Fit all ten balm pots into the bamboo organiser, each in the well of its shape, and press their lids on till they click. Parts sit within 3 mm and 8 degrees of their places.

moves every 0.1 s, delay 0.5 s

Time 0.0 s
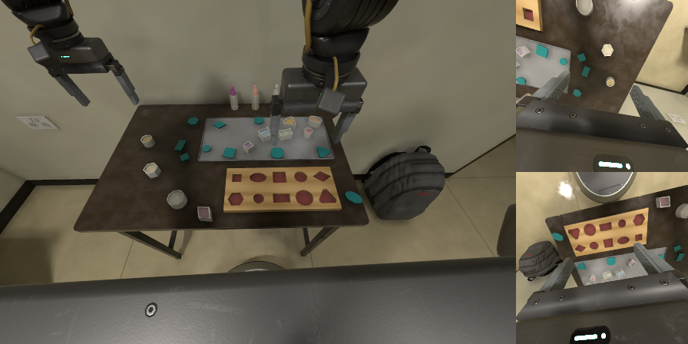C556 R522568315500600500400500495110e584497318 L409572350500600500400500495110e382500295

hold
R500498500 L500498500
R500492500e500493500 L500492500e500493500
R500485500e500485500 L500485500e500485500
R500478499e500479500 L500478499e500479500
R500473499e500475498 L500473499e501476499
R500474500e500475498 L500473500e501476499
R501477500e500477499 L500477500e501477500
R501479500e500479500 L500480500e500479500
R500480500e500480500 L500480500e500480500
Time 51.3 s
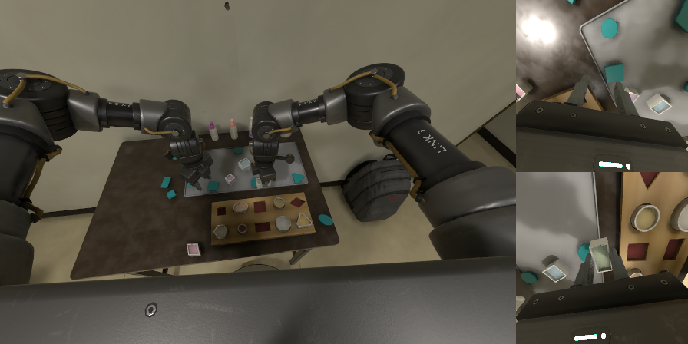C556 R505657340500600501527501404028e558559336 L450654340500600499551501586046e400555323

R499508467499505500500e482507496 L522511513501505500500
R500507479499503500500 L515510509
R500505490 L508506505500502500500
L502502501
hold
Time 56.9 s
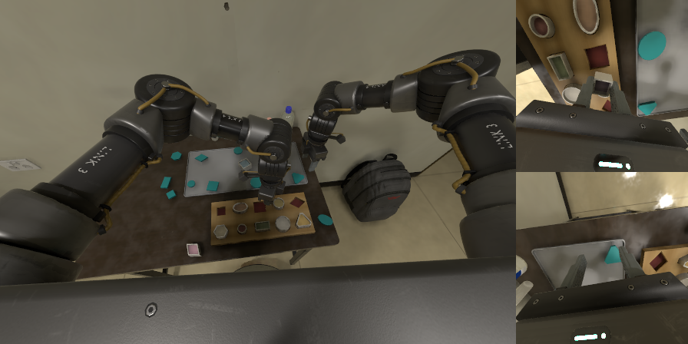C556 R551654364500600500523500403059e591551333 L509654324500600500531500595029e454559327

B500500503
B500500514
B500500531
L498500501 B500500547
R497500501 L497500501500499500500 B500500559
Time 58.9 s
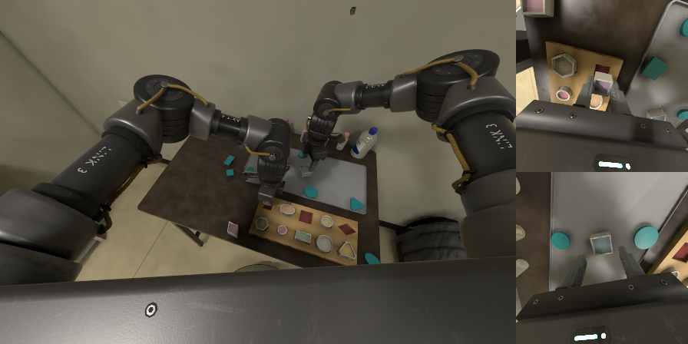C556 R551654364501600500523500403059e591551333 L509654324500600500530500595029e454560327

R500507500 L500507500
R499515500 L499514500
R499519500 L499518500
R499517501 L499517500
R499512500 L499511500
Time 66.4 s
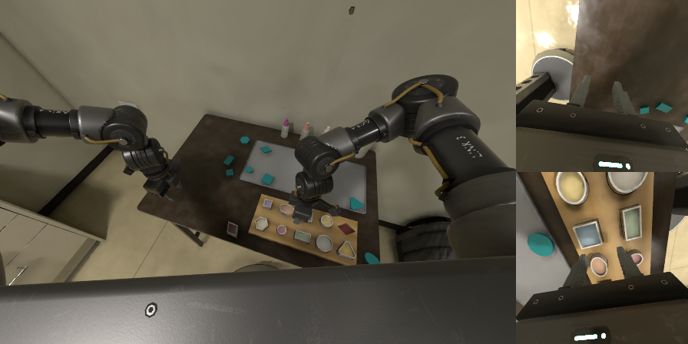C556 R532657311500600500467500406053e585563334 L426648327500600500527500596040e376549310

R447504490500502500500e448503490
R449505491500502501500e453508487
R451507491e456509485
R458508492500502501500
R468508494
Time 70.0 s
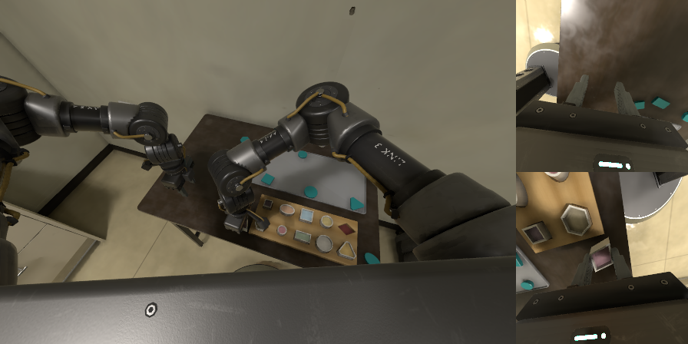C556 R488657304500600500467500406034e534565330 L438651334500600499524501597048e386552316

R555496502500490500500 L529507518500498500500e533504510
R555497501500490500500 L529507518
R556499499500490500500 L529507518501498500500
R556500498500490500500e560496485 L529507518
R555502496500490499500 L528507518501498500500
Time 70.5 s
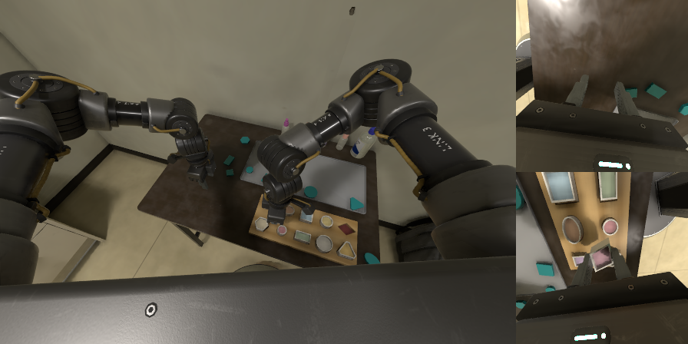C556 R517651307500600500484500401034e560557336 L453654343500600500521500598048e402556324

R555504495500490499500 L528508518500498500500
R554507493500490500500 L529508517500498500500
R554510492500490500500 L529508518
R551514491500490500500 L529509517501498500500
R544517491500490499500 L528510517
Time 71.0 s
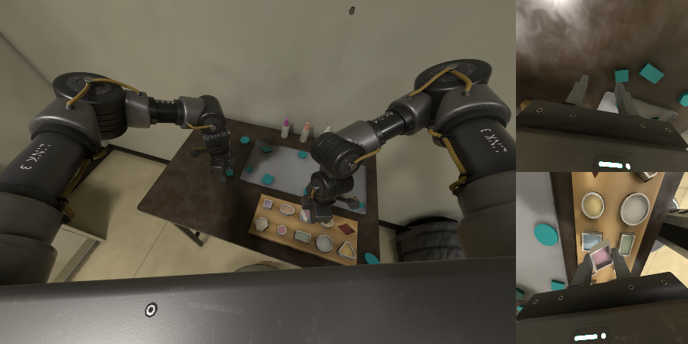C556 R545650307500600500503500400034e591555332 L468658353500600500518500598048e419559328

R530519493500491499500 L524511515501498500500
R518519496500492500500 L519511513
R508513499501495500500e507506491 L511507508
R502505499 L504504503
R498500500500499500500
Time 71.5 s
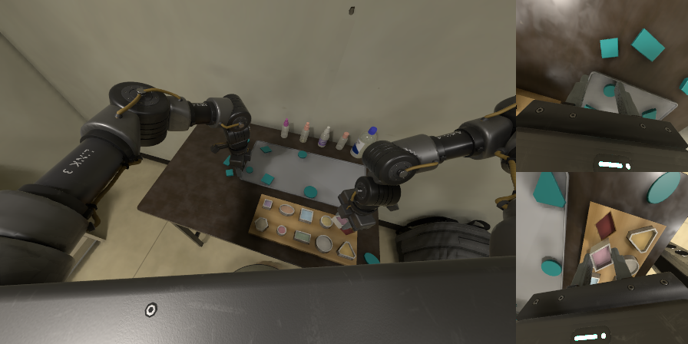C556 R572655303500600500521500402034e624558315 L483662362500600499514501599048e439564329

hold
R500500500
hold
hold
R498500500 L499501500
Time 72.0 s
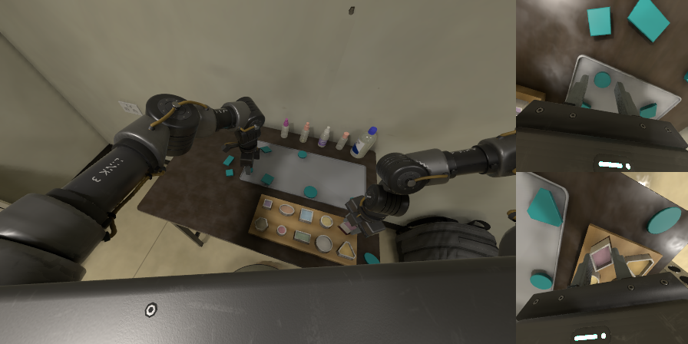C556 R579662301500600501530500405034e633563306 L490666366500600500513500599048e453569326

R496500499500499500500 L497502500
R497501499 L498504500
R499503500 L499504500
R500506500 L500504500
R500509500 L500504500
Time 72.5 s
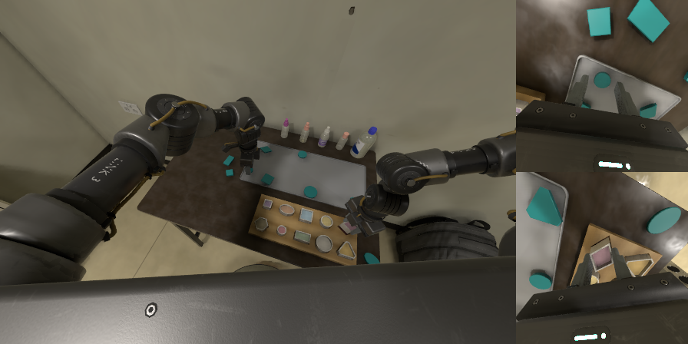C556 R579662301500600500530500405034e633563306 L490666366500600500513500599048e453569326

R500509500 L500504499
R499508500 L500503499
R500505500 L500502500
R500503500
L499501500
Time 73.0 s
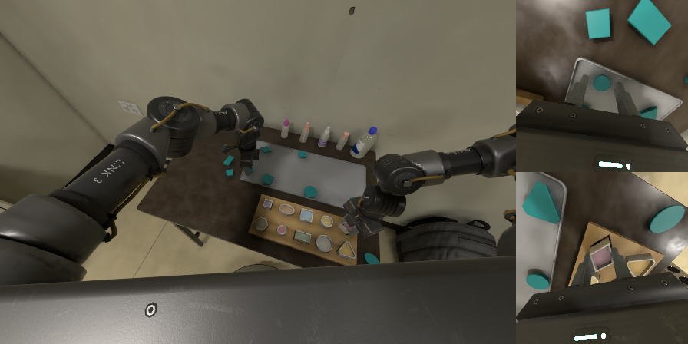C556 R579664301500600500531500405034e632564307 L489668367500600500513500599048e453570326

hold
R499501500500500500514 L500500500500500500475
R499501500500500500511
hold
hold
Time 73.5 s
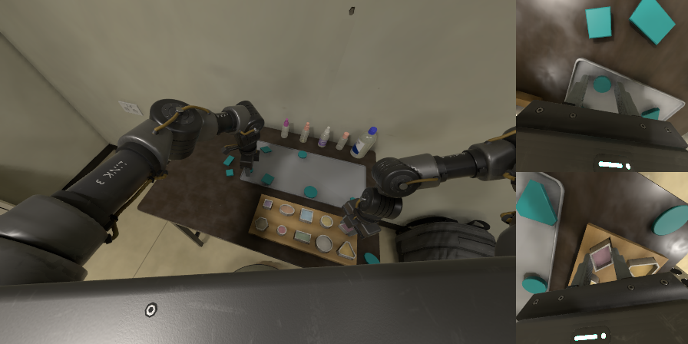C556 R579667301500600500531500405034e632566306 L490669367500600500513500599048e455571325

hold
R500500500
R500494500 L500494499
R500482500 L501483498
R497476509500500500513 L504476490500500500490
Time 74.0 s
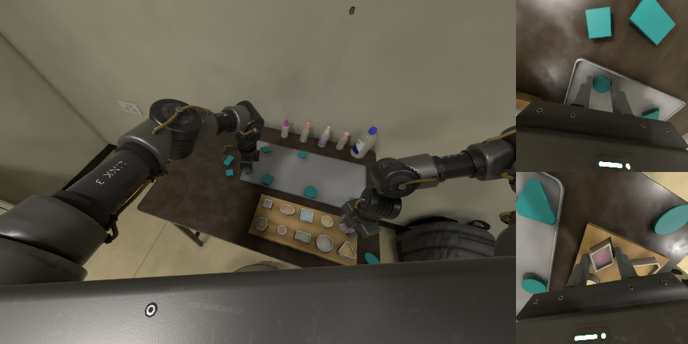C556 R579667301500600500531500405045e632567306 L490670366500600500513500599033e454571325

R492479525500501500500 L509478478
R487487540 L513484468499499500500e487487504
R484494548500501500500 L516489465e492491502
R484499550500502500500e477492521 L517492463e497494501
R484501551500502500500e475494521 L517494462
R484502550500502500500e474497520 L517495462
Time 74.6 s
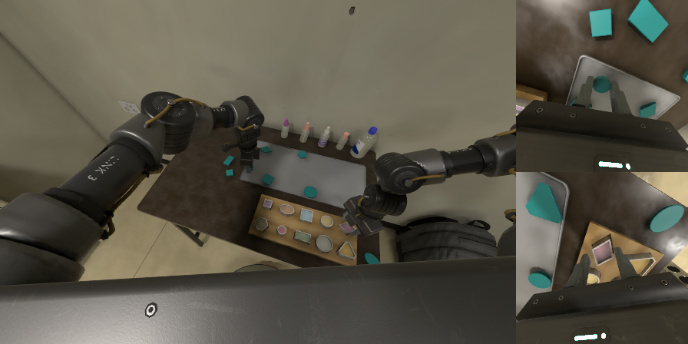C556 R578661303500600500531500405049e632563307 L490664365500600501513500599031e451567327

R483502551e473499519 L517497461
R483503551501501500500e472501518 L517498462
R483504551501502500500e471502517 L517499461500499500500
R484504550e467503517 L518499461e516496498
R484504550500502500500e466504516 L517500462e518493497
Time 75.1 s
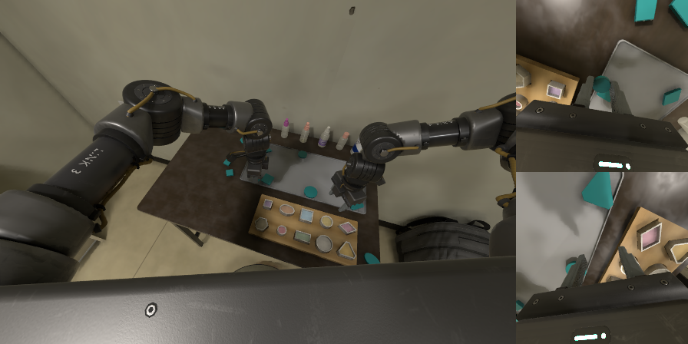C556 R572658323500600500529500404058e622557317 L497658349500600500512500599030e447563328

R484505550e461505516 L517500462
R484506550501502500500 L517501462
R484507549 L516502463
R485508547501502500500 L517504462
R487508541 L515505465499499500500
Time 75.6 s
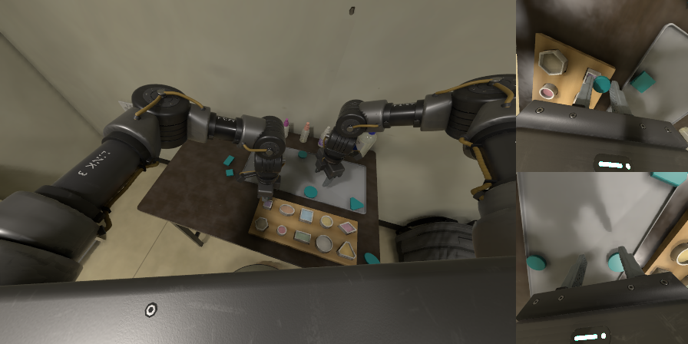C556 R562660352500600500526500403058e606558326 L507657327500600500511500599030e452563327

R490509531 L512506472
R494508520501501499500 L508506481
R497505509 L504504491
R500502502 L501502498
R501501500
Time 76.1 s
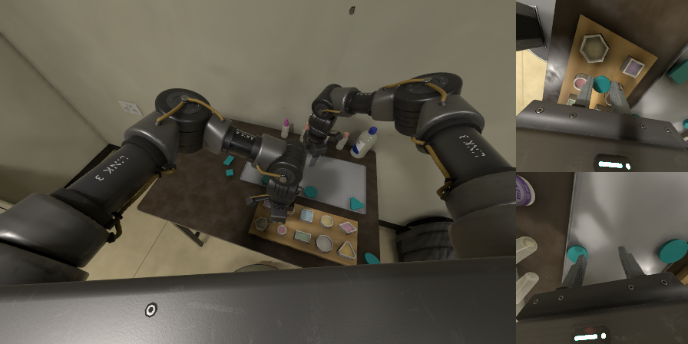C556 R554663378500600499523500403058e583562334 L516658308500600500511500599030e463565324

hold
L500500500
hold
R501500501
R503500502 L501502500
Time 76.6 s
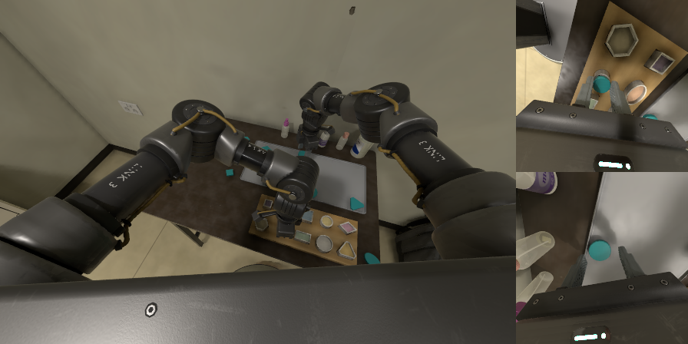C556 R551666387500600500521500402058e568568335 L520660299500600499510501600030e469569321

R503501502 L502504500501500500500
R502502501 L501507500
R500504500 L500509500
R500505500 L499510500
R500506500 L500509500
R500505501
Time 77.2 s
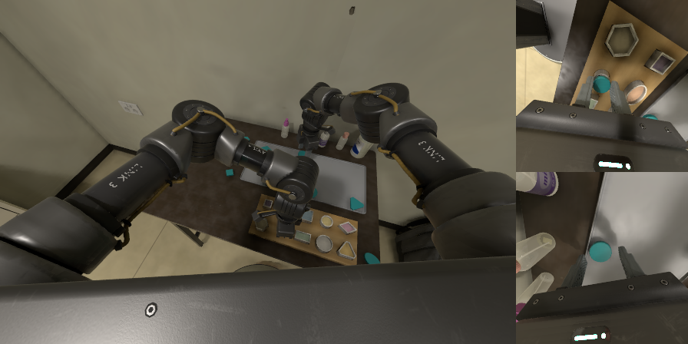C556 R551666388500600500521500402058e568568335 L520660299500600499510501600030e469569321

R500505501 L500506500
L500501500
R501502501 L500499500
hold
hold
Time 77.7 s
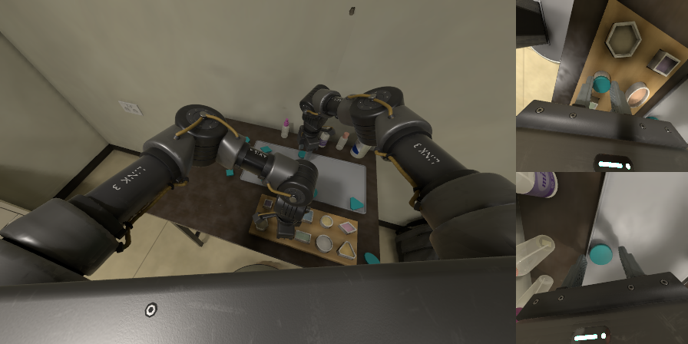C556 R552668388500600500521500402058e567570335 L520663300500600500510500600030e469571321

hold
R500500500500500500475 L500499500500500500514
L500500500500500500512
hold
L500500500
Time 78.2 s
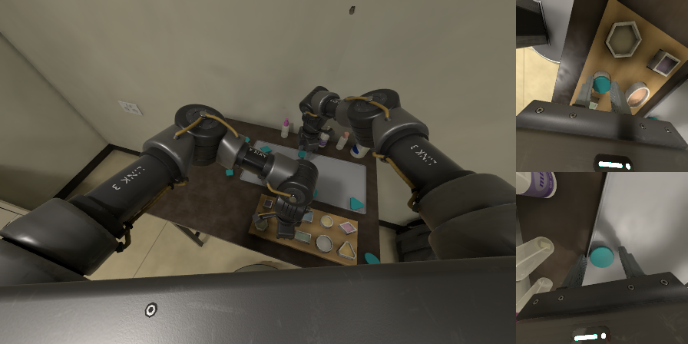C556 R552670388500600500521500402058e566571334 L520663299500600500510500600030e469571321

hold
hold
R500494498 L499494501
R500482497500500500490 L498483503e499483504
R502476488 L491478513500496500500e491470509
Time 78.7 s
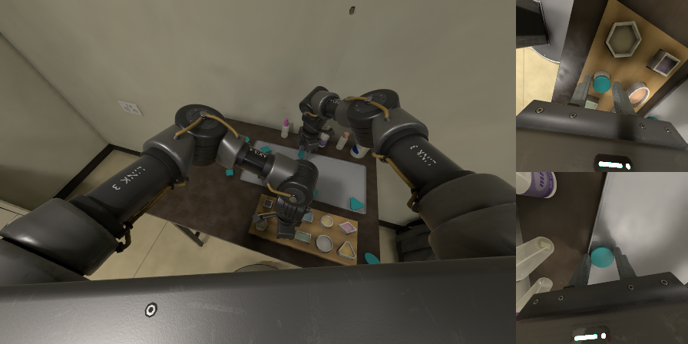C556 R552670388500600500521500402041e565571334 L520663299500600500510500600044e469571321

R503477472 L481482529500489500500e476472513
R504483461 L472490541500484500500e463484514
R505487457499499501500 L469496546500482500500e460493512
R505492454e540488490 L467500547500481500500e461498510
R505494453 L468503547500481500500e464499507
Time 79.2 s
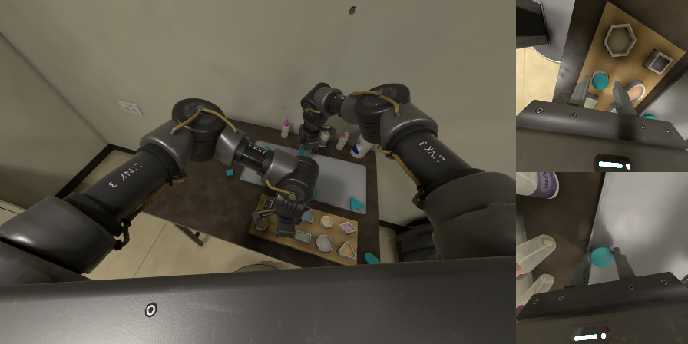C556 R552665387500600501521501402041e569568335 L520658300500600500509500600042e469568321

R505496452 L468504547500481500500e467500505
R506497453 L469505546500482500500e471501503
R506498454 L468505546500482500500e475502502
R505499454499499500500 L468507546500481500500e479503501
R505500453 L468508547501481500500
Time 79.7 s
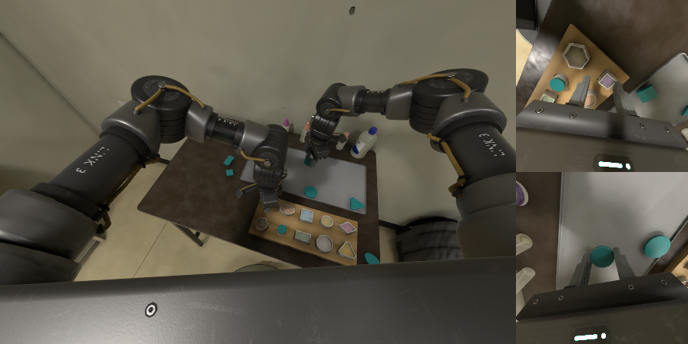C556 R555658367500600501522501402041e593559332 L505655322500600500480500598042e452560327

R506501453 L469508547501481500500
R506501453 L469509546501481500500
R506502453 L469510545500482500500
R505503454 L470510545500482500500
R505504454e504506496 L472511543501482500500
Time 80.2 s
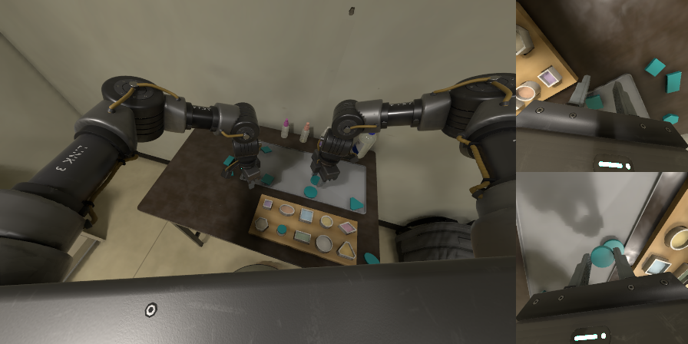C556 R557657343500600501523501403041e607557326 L488658346500600499448501586042e438561329

R505505459499499499500e503508498 L477511535501483500500
R504506467e501509499 L482511527501484500500
R503506479 L489508517501488501500
R501505490 L496505508501494501500
hold
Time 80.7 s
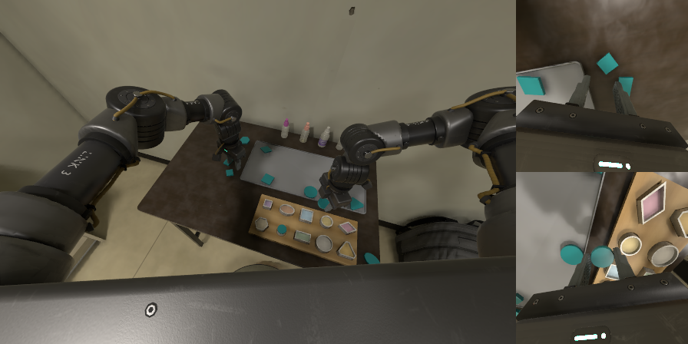C556 R560658319500600501523501403041e615561322 L472663370500600499423501564042e437566328

L500501500500499500500
hold
L500500500500500500500
hold
R501501500 L501501500
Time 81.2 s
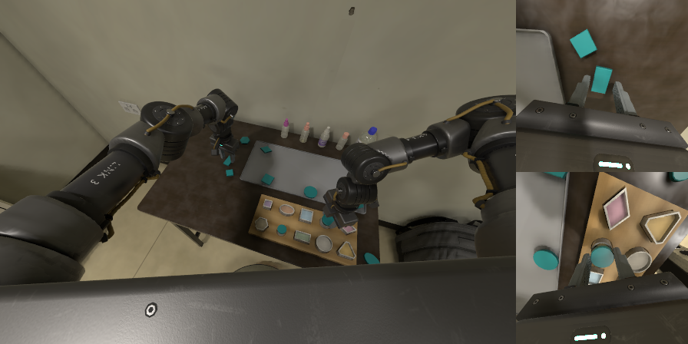C556 R562660307500600500524500403041e615565321 L465667380500600500412500547042e448573326

R501501501 L501502499
R502504501 L501503498
R501507500 L501504499
R500509499 L500505500
R500510500 L500504500
R500508500 L500503500
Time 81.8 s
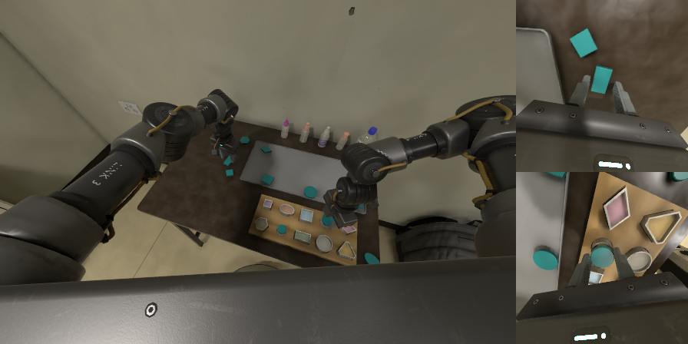C556 R562660307500600500524500403041e615565321 L466668380500600500411500546042e449574325

R500508500 L500503500
R500506500500500501500 L501504501
R500501500
R500499500
hold
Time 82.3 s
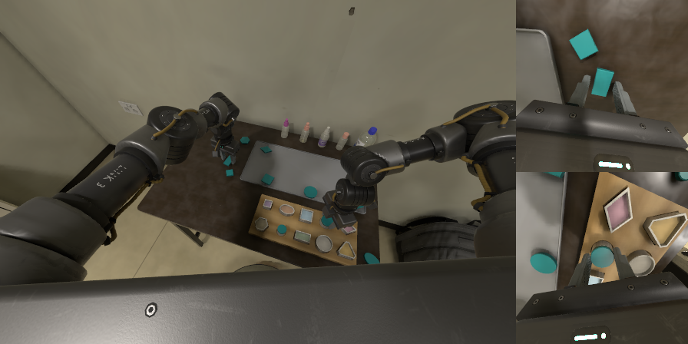C556 R562663307500600500524500403041e615567320 L466670380500600500411500546042e451575325

hold
R500499500500500500514 L499500500500500500478
R500499500500500500512 Le495497501
hold
hold
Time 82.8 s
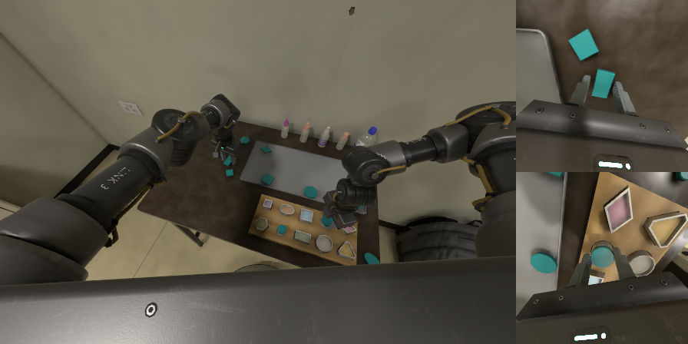C556 R562663307499600500524500403041e616567319 L466671380500600500411500547042e452577324

R499498500 L500498498
R499489501 L501490495
R497480502 L503481489500501500490
R495481504500504500500 L508477476500506500500e455482508
R494489505500508499500 L512478464500511500500
